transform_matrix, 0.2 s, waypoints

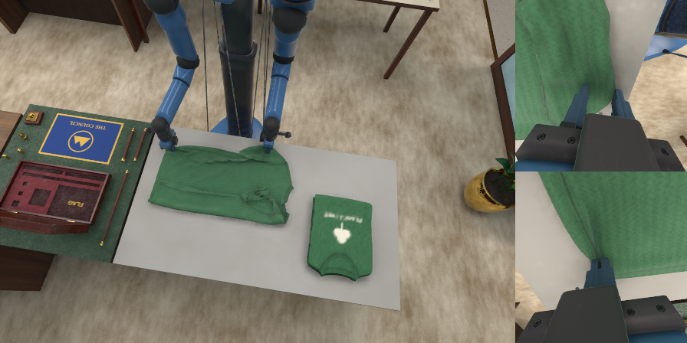R 313 -262 16, 0 1 -100, 100 0 0, 3. L 219 215 17, 0 0 -100, -100 -1 0, 38. Base. Camera 935 220 1396, -38 -2 -92, -16 99 4
right matrix: -0.003 1.000 0.000 0.313 1.000 0.003 0.005 -0.262 0.005 0.000 -1.000 0.016; gripper: 0.003
left matrix: 0.012 -1.000 -0.002 0.219 -1.000 -0.012 -0.002 0.215 0.002 0.002 -1.000 0.017; gripper: 0.038
base: 0.000 0.000 0.000

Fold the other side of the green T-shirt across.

right matrix: -0.002 1.000 -0.002 0.313 1.000 0.002 0.005 -0.263 0.005 -0.002 -1.000 0.013; gripper: 0.002
left matrix: 0.012 -1.000 -0.003 0.219 -1.000 -0.012 -0.001 0.215 0.001 0.003 -1.000 0.013
